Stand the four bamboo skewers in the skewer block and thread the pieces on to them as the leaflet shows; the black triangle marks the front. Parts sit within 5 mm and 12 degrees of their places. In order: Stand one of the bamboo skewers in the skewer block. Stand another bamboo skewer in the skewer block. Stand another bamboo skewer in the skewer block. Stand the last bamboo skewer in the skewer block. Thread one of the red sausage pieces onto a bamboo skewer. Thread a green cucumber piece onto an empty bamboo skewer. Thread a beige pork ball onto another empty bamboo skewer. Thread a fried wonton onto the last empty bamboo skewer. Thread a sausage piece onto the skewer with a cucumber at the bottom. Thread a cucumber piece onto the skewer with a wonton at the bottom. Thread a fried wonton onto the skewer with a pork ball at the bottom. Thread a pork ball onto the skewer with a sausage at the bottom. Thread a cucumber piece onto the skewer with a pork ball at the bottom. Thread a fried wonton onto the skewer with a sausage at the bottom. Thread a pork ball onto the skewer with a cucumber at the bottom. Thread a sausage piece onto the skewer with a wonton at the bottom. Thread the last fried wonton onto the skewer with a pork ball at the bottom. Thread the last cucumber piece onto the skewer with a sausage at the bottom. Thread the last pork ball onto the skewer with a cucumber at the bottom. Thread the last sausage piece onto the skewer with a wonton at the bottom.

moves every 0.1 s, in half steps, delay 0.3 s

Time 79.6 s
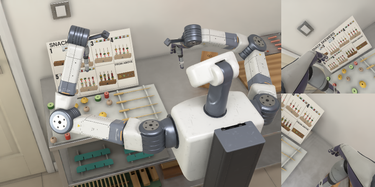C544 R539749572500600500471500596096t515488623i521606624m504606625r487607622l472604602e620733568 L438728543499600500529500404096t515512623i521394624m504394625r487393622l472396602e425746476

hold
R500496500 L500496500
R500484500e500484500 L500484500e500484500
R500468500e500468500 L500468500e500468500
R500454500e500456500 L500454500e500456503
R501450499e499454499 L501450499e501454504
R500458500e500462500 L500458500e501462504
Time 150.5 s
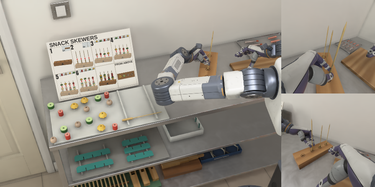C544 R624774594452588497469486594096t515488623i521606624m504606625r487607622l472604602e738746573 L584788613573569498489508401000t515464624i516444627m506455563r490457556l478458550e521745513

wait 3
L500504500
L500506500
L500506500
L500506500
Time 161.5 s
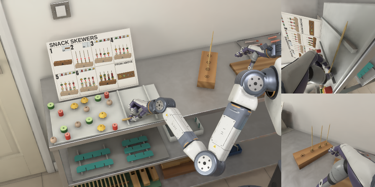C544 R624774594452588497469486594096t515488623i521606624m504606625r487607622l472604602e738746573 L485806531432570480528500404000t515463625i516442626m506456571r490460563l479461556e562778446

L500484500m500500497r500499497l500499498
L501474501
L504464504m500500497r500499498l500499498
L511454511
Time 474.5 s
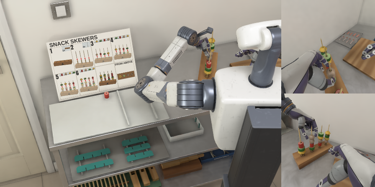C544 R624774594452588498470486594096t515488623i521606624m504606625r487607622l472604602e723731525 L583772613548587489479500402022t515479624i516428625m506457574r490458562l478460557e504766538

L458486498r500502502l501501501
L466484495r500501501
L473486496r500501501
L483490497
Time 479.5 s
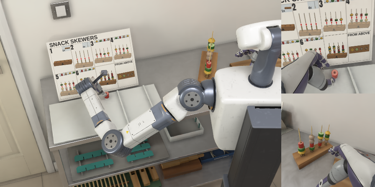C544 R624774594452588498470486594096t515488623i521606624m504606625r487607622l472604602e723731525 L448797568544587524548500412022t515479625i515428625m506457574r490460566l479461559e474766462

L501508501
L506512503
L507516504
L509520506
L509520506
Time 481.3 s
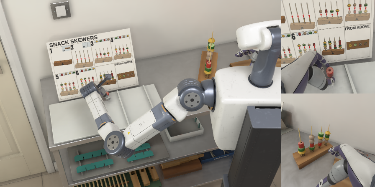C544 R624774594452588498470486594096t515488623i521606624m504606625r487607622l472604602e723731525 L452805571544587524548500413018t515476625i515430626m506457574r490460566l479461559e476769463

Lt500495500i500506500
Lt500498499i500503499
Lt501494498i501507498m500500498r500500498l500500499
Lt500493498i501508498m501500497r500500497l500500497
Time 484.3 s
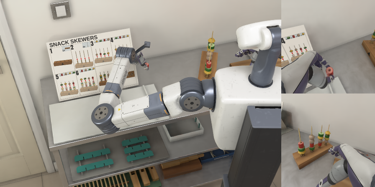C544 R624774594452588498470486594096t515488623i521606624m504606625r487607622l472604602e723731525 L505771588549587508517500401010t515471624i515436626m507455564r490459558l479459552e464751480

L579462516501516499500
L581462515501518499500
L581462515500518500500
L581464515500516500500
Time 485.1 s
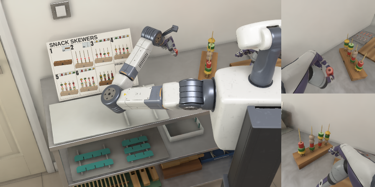C544 R624774594452588498470486594096t515488623i521606624m504606625r487607622l472604602e723731525 L540755595549587496492500400010t515471624i515436626m507455564r490459558l479459552e471753510

L581484517500512500500
L579486516500510500500
L568492510500506500500
L558498504
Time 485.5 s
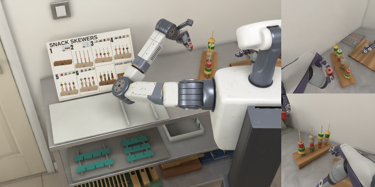C544 R624774594452588498470486594096t515488623i521606624m504606625r487607622l472604602e723731525 L558750598549587491483500401010t515471624i515436626m507455564r490459558l479459552e481755525

L542504499
L530506495
L517504494
hold
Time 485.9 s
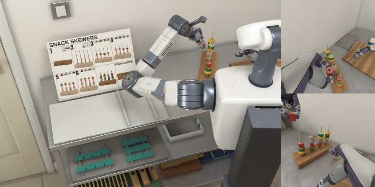C544 R624774594452588498470486594096t515488623i521606624m504606625r487607622l472604602e723731525 L572749600548587489479500402010t515471624i515436626m507455564r490459558l479459552e491756535

hold
hold
L506500500
L514500500
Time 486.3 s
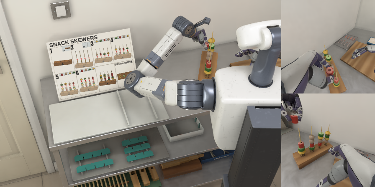C544 R624774594452588498470486594096t515488623i521606624m504606625r487607622l472604602e723731525 L576750599548587490479500402010t515471624i515436626m507455564r490459558l479459552e493757537

L520500500
L523500497
L521502495
L518504498
L511506500
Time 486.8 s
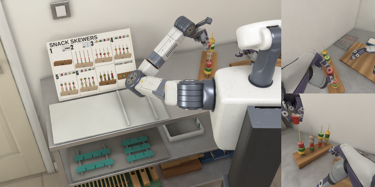C544 R624774594452588498470486594096t515488623i521606624m504606625r487607622l472604602e723731525 L578750599549587490479500402010t515471624i515436626m507455564r490459558l479459552e495757538

L506508500
L503508500
L500510500
L500512500
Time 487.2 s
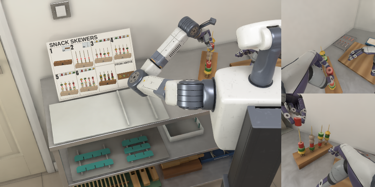C544 R624774594452588498470486594096t515488623i521606624m504606625r487607622l472604602e723731525 L582751598549587490479500402010t515471624i515436626m507455564r490459558l479459552e497758539

L501514499
L501514499
L500514500
L499512501
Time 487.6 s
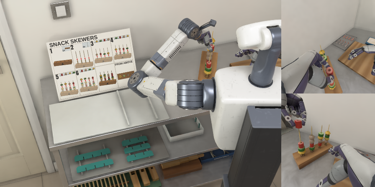C544 R624774594452588498470486594096t515488623i521606624m504606625r487607622l472604602e723731525 L582753598549587490479500402010t515471624i515436626m507455564r490459558l479459552e497759538

L499512501
L499512501
L500512500
L500512500
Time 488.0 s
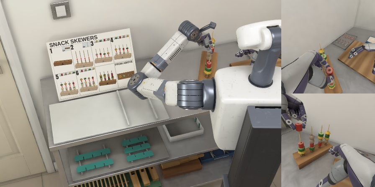C544 R624774594452588498470486594096t515488623i521606624m504606625r487607622l472604602e723731525 L582756598549587490479500402010t515471624i515436626m507455564r490459558l479459552e497760537

L501512499
L500512500
L500510500
L500508500
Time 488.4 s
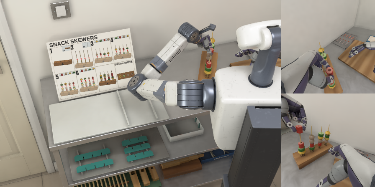C544 R624774594452588498470486594096t515488623i521606624m504606625r487607622l472604602e723731525 L582758598549587490479500402010t515471624i515436626m507455564r490459558l479459552e497761536

hold
hold
hold
L500506500
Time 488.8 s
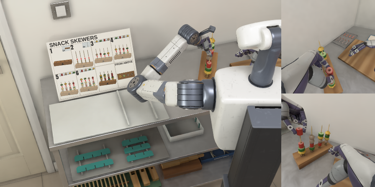C544 R624774594452588498470486594096t515488623i521606624m504606625r487607622l472604602e723731525 L582761598549587490479500402010t515471624i515436626m507455564r490459558l479459552e497762535

L500514500
L499522499
L499528499
L499532499
L499532501
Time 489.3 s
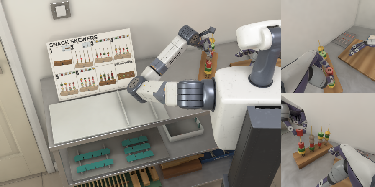C544 R624774594452588498470486594096t515488623i521606624m504606625r487607622l472604602e723731525 L582762598549587490479500402010t515471624i515436626m507455564r490459558l479459552e496763535

L499526501
L500520500
L501510499
hold
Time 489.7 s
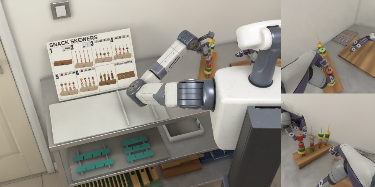C544 R624774594452588498470486594096t515488623i521606624m504606625r487607622l472604602e723731525 L582769598549587490479500402010t515471624i515436626m507455564r490459558l479459552e496766531

hold
L500500500
Lt501494499i501506498r500499500
Lt500498500i500502500
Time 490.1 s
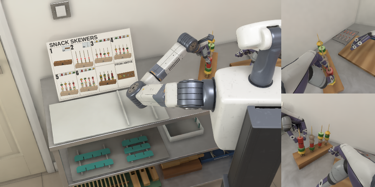C544 R624774594452588498470486594096t515488623i521606624m504606625r487607622l472604602e723731525 L582771598549587490479500402010t515471624i515436626m507455564r490459558l479459552e496767530

Lt500501500i500499500r500501500
Lt500503500i500497500r500501500
Lt500505500i500495500
Lt500505500i500494500m500502503r500500503l500501503
Lt500503500i500496500m500502504r500501504
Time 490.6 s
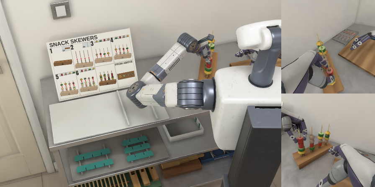C544 R624774594452588498470486594096t515488623i521606624m504606625r487607622l472604602e723731525 L582771598549587490479500402011t515472624i515435626m507455565r491458558l479459552e496767530

Lt500501500m500501507
Lm500500506r500502503l501502503
L493500502m499499505r500500502l501502503
L484500504r500500502
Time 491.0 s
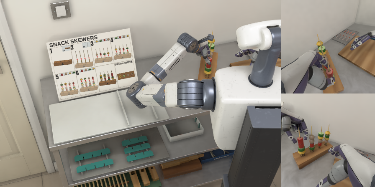C544 R624774594452588498470486594096t515488623i521606624m504606625r487607622l472604602e723731525 L582771598549587490479500402019t515477624i515430626m507457567r491459560l478460554e496767530

L473498507r500500502l500500502
L465494510i500501500
L459492508r499500502
L456490502l500499501
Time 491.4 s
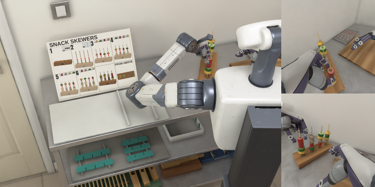C544 R624774594452588498470486594096t515488623i521606624m504606625r487607622l472604602e723731525 L581771599549587490479500402019t515477624i515429626m506457573r491460563l479462557e495767530

L459488499
L466486498
L475486497r500499500
L482488496
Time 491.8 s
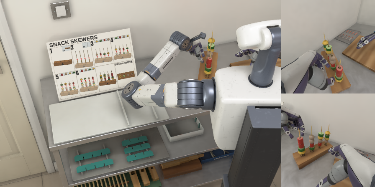C544 R624774594452588498470486594096t515488623i521606624m504606625r487607622l472604602e723731525 L572770600549587490479500402019t515477624i515429626m506457573r490461566l479462559e490764527

hold
hold
hold
L493498499t500511500i499489500
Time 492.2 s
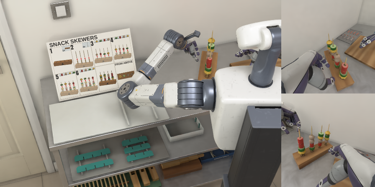C544 R624774594452588498470486594096t515488623i521606624m504606625r487607622l472604602e723731525 L566767599549587490479500402019t515477624i515429626m506457573r490460566l479461559e486762525

L484494493t500523500i499477500
L474494489t501528500i500471499
L464494485t501522499
L457494481t500514498i501488498
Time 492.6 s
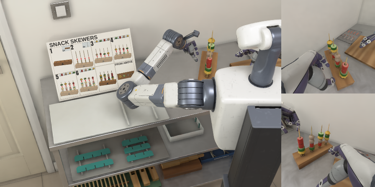C544 R624774594452588498470486594096t515488623i521606624m504606625r487607622l472604602e723731525 L565766599549587490479500402027t515482625i515424626m506457574r490460566l479461559e486762525

L453492479
L450492479
L449492478t500501500
L450494477
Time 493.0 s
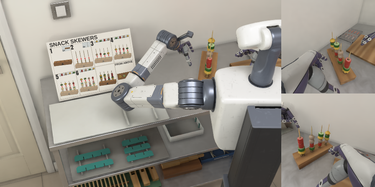C544 R624774594452588498470486594096t515488623i521606624m504606625r487607622l472604602e723731525 L557765595549587490479500402067t515509624i515397624m506456574r490460566l479461559e480760519

L452494478
L457494481
L463494484
L472494489
